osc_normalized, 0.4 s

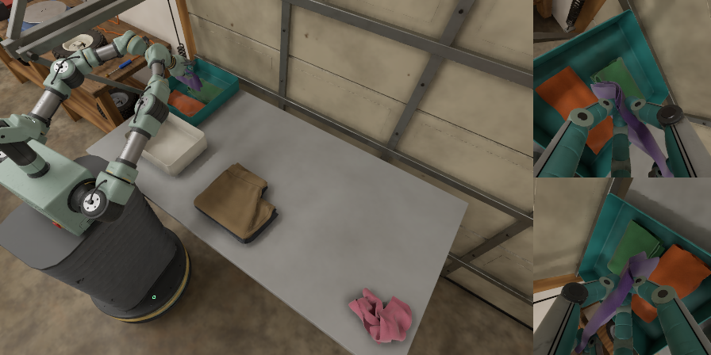R 772 -9 1060, 64 1 -76, -76 14 -64, 0, tips 0 -11 148, 5 5 147, -4 5 148. L 788 122 1058, 64 -8 -77, 76 -10 64, 0, tips 0 12 148, 5 -5 148, -4 -5 148. Base. Camera -105 -918 1959, 49 28 -83, 49 -87 0

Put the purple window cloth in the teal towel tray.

[0.105, -0.012, -0.061, 0.000, -0.122, 0.001, 1.00, 0.000, 0.000, 0.000, 0.000, 0.000, 0.000, 0.000, 0.000, 0.000, 0.112, -0.015, -0.055, -0.016, -0.121, 0.000, 0.99, 0.000, 0.000, 0.000, 0.000, 0.000, 0.000, 0.000, 0.000, 0.000, 0.000, 0.000, 0.000]
